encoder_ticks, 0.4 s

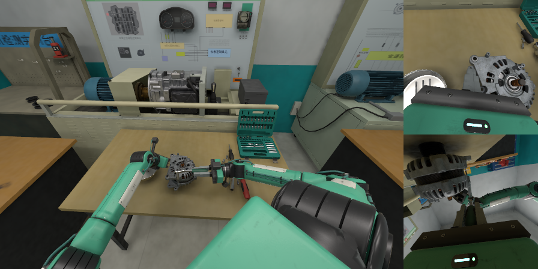R joints -20 58 -8 102 -14 41 60, 483 -352 146, 62 78 0, -78 62 2, 21. L joints 52 -17 -56 47 -132 48 -21, 671 -306 109, 28 -65 -70, -92 -39 0, 0. Torso joints 680. Camera 116 -61 734, 59 -52 -62, -67 -75 0
1822,2711,1959,3209,1890,2509,2735,21,2635,1850,1412,2579,545,2595,1808,0,680

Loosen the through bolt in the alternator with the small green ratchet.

2017,2735,1821,3068,1829,2719,2811,0,2636,1846,1413,2572,548,2591,1804,0,680
